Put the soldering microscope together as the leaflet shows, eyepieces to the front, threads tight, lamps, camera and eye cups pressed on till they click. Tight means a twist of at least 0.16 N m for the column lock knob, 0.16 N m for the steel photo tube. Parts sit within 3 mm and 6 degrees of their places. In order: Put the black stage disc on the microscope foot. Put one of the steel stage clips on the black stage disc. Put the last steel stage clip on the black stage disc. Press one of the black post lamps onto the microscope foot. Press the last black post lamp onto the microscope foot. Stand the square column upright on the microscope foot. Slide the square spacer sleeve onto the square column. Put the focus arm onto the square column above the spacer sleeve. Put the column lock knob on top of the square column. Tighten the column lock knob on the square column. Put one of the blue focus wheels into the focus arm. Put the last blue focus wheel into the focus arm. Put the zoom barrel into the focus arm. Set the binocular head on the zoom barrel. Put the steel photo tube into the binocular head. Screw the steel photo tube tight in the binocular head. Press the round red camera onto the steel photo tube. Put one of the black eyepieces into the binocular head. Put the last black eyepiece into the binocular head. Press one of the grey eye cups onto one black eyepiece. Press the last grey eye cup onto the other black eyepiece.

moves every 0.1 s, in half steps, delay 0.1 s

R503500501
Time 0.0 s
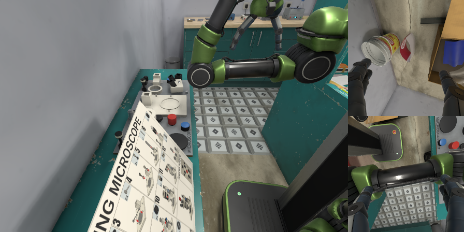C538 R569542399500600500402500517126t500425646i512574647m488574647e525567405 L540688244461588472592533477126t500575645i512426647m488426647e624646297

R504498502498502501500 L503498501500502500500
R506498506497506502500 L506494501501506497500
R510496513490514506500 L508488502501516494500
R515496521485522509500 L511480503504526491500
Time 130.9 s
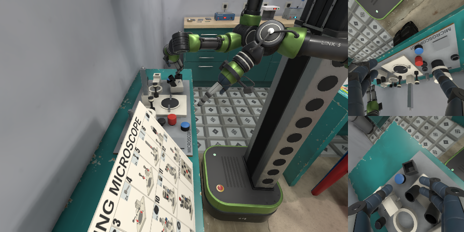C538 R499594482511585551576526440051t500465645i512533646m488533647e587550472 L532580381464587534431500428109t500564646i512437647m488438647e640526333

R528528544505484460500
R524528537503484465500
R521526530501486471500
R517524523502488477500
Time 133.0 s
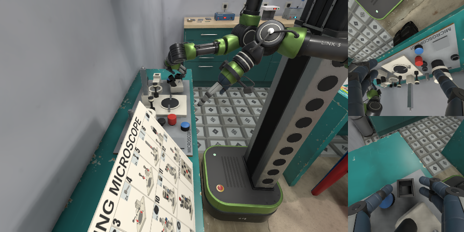C538 R505608492530576557588500453051t500465645i512533646m488533647e586550472 L532580381464587534431500428109t500564646i512437647m488438647e640526333

R502520499
hold
hold
hold
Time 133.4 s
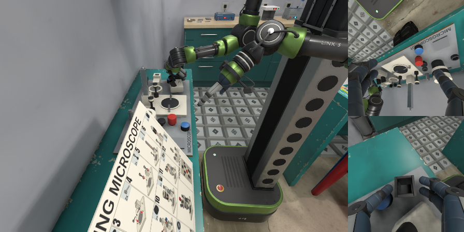C538 R505612492530577557588500453051t500465645i512533646m488533647e586550472 L532580381464587534431500428109t500564646i512437647m488438647e640526333

hold
Rt500508500i500492500m500491500
Rt500512500i500488500m500488500
Rt500512500i500488500m500488500
Rt500505500i500496500m500497500
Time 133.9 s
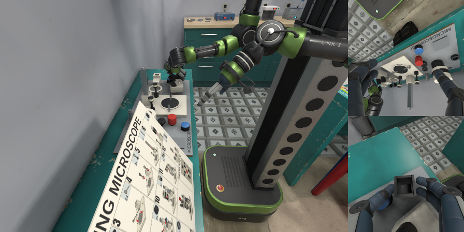C538 R505612492530577557588500453035t500474645i512525647m488525647e586550472 L532580381464587534431500428109t500564646i512437647m488438647e640526333

Rt500504498i500498499m500496498
Rt500513495i500492497m500490496
Rt500520492i500485495m500484494
hold
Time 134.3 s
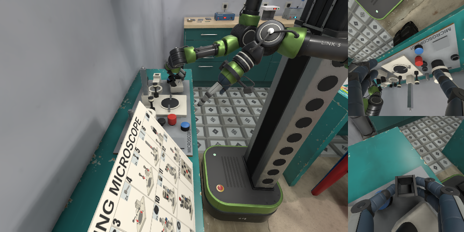C538 R505612492530577557588500453031t500476645i512524646m488524646e586550472 L532580381464587534431500428109t500564646i512437647m488438647e640526333

R501494502t500519493i500484495m500483495
R501484502
R497464499
R491438495503498501500
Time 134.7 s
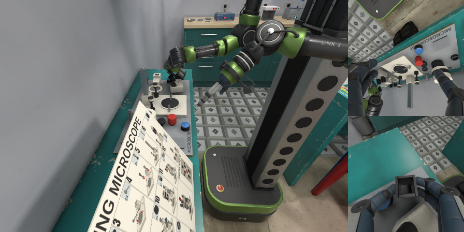C538 R505611492530577557588500453030t500477644i512524646m488523646e586550472 L532580381464587534431500428109t500564646i512437647m488438647e640526333

R477414484505498502500
R464396471508496503500
R452388454506494504500
R444386438505490502500
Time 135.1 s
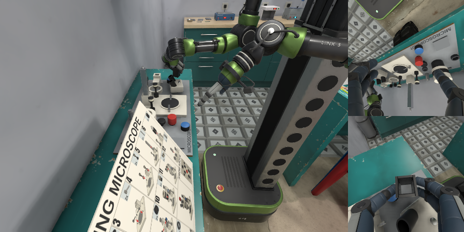C538 R501597489528576559589502455030t500477644i512524646m488523646e585550471 L533580381464587534431500428109t500564646i512437647m488438647e640526333

R441392426503488501500
R438398417501486502500
R437406410500484500500
R437414401500482500500
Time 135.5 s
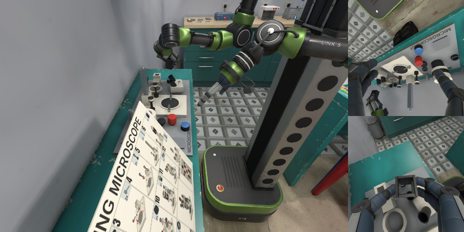C538 R491581477523575562592504461030t500477644i512524646m488523646e576549467 L532580381464587534431500428109t500564646i512437647m488438647e640526333

R439420396499482498500
R439426392497480499500
R442430388496480497500
R443432385496480497500
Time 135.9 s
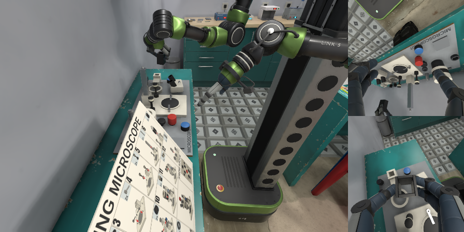C538 R481568461517575564596503471030t500477644i512524646m488523646e565545460 L532580381464587534431500428109t500564646i512437647m488438647e640526333

R446434386497480499500
R447438390497480499500
R453446396497482499500
R460456406497482499500
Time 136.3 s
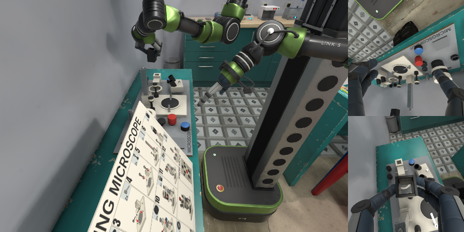C538 R472558443511575565598501481030t500477644i512524646m488523646e555539450 L532580380464587534431500428109t500564646i512437647m488438647e640526333

R466470419497484499500
R473484433497484499500
R479496450496488497500
R486502467497490499500
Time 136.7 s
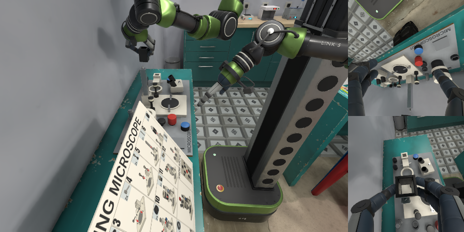C538 R466554430506576565599500490030t500477644i512524646m488523646e548533442 L532580380464587534431500428109t500564646i512437647m488438647e640526333

R492504479497494499500
hold
hold
hold
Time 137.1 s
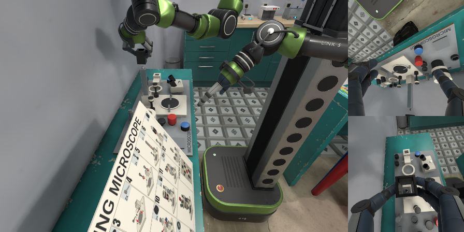C538 R464555426505577564600499493030t500477644i512524646m488523646e547531440 L532580380464587534431500428109t500564646i512437647m488438647e640526333

R503498501
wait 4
R504498503
R504498505
hold
hold
hold
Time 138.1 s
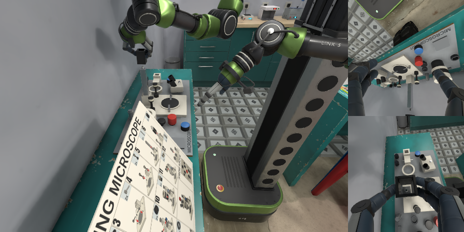C538 R464555426505577564600499493030t500477644i512524646m488523646e547532440 L532580380464587534431500428109t500564646i512437647m488438647e640526333

hold
R501502502
R501508502499500498500
R500514500500500496500t500518494i500483494
R498518501500502496500
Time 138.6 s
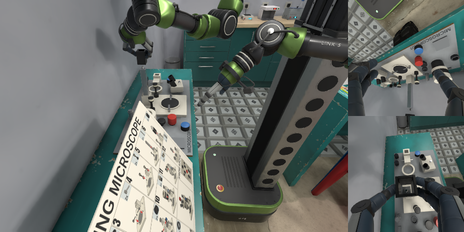C538 R464555427505577564600499493030t500477644i512524646m488523646e547532440 L532580380464587534431500428109t500564646i512437647m488438647e640526333

R498520501500502496500
R499522503499502494500
R500520504
R502516504498500496500
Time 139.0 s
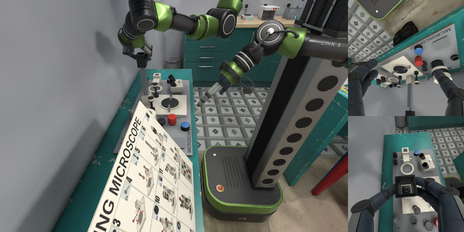C538 R464559426508576564600496492030t500476644i512523646m488523646e546531439 L532580380464587534431500428109t500564646i512437647m488438647e640526333

R501516502
R501516502
R501516502
R501512502
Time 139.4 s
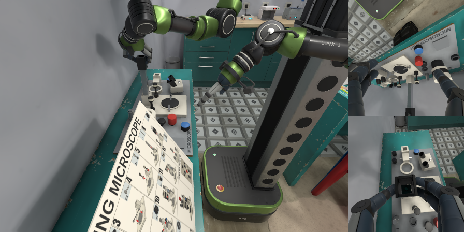C538 R464562427509577564600494492030t500476644i512523646m488523646e546531440 L532580380464587534431500428109t500564646i512437647m488438647e640526333

R501508502
R501506502
hold
hold
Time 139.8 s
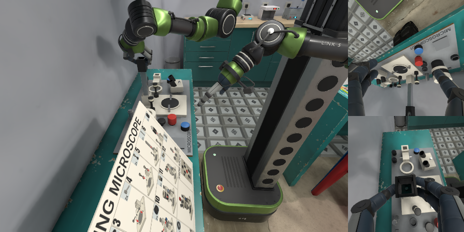C538 R463563427509577564600494493030t500476644i512523646m488523646e546531440 L532580380464587534431500428109t500564646i512437647m488438647e640526333

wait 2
R503498501
hold
R503500501
R504510503
R504524503
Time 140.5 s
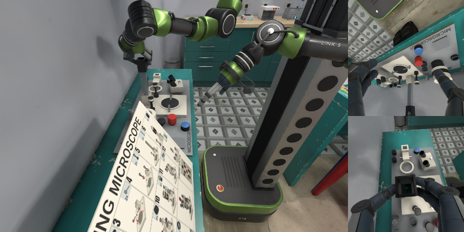C538 R463564426509577564600494493030t500476644i512523646m488523646e546531440 L532580380464587534431500428109t500564646i512437647m488438647e640526333

R504548505
R504570503498500501500
R504584503
R504588503
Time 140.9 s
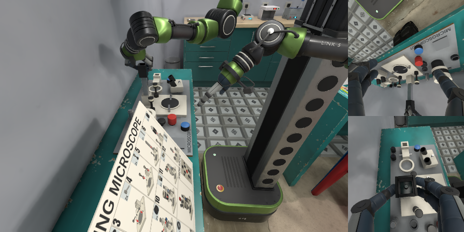C538 R464572427509577563600494492030t500476644i512523646m488523646e546531440 L532580380464587534431500428109t500564646i512437647m488438647e640526333

R504584503
R505576502
R504566500
R504556500496500502500
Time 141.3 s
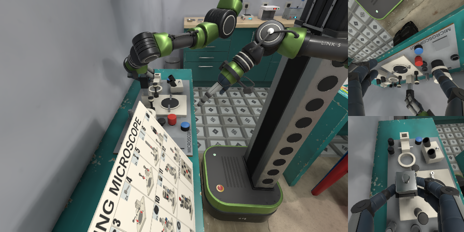C538 R464585427509577563600495492030t500476644i512523646m488523646e546531440 L532580380464587534431500428109t500564646i512437647m488438647e640526333

R503544501
R503536501
R504524503
R504516503
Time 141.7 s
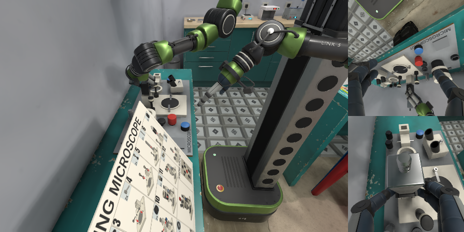C538 R464592427509578562600495492030t500476644i512523646m488523646e546531440 L532580380464587534431500428109t500564646i512437647m488438647e640526333

R504510503
hold
hold
R504502503500500500500
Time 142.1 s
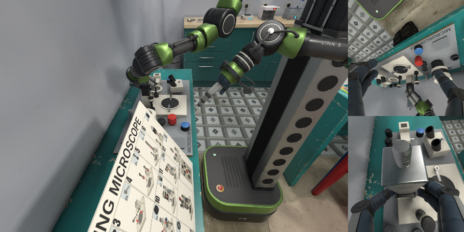C538 R464594427508578562600495492030t500476644i512523646m488523646e545531440 L532580380464587534431500428109t500564646i512437647m488438647e640526333

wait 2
R504500503t500514496i500487496m500487496
Rt500505499i500496499m500495499
R503498501t500499500i500501500m500501500
Rt500498500i500502500m500502500
R501490502t500497500i500503500m500503500
R502480504t500496500i500504500m500504500
R503464507499504503500t500488500i500511500m500512500
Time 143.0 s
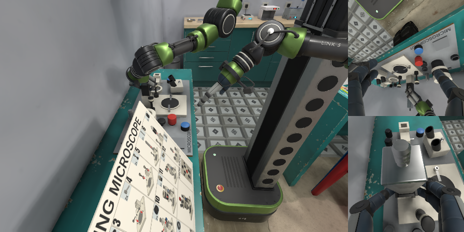C538 R464594426508578562600495492035t500473645i512526646m488525647e545531440 L532580380464587534431500428109t500564646i512437647m488438647e640526333

R505450511497510508500
R507440523493520514500t500492501
R509438538491528518500i500504501m500504500
R511446555487536519500
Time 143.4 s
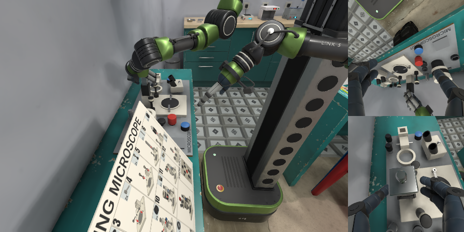C538 R464587428508579561599499488056t500462645i512536646m488536647e547532441 L532580380464587534431500428109t500564646i512437647m488438647e640526333

R512454567485540520500i500501500
R514466575484544518500
R514476580484544517500
R514488584485544514500
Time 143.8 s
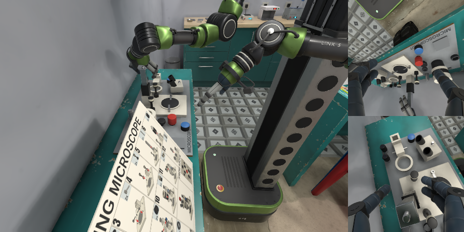C538 R466580437511585552594507468059t500461646i512537647m488538647e550536447 L532580380464587534431500428109t500564646i512437647m488438647e640526333

R512496585485544514500
R514502586485544514500
R514506584485546514500
R514512584485546514500
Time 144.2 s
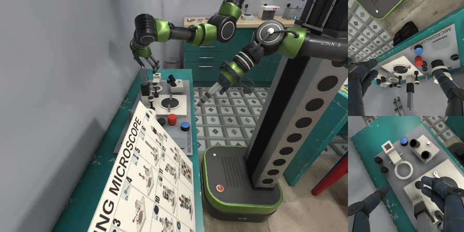C538 R468579449515590541583511445059t500461646i512537646m488538647e551539454 L532580381464587534431500428109t500564646i512437647m488438647e640526333

R512514585487546515500
R511518583487544515500
R510520582487544515500
R509520580488544517500
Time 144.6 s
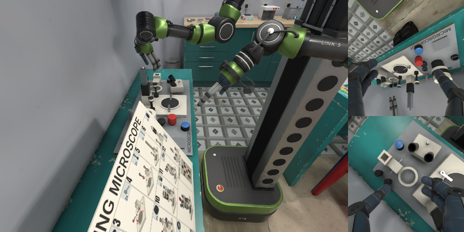C538 R469581462517594529566511426059t500461646i512537646m488538647e553541460 L532580381464587534431500428109t500564646i512437647m488438647e640526333

R508522578488546517500
R510526577488546517500
R509530575488546517500
R508532574488544517500
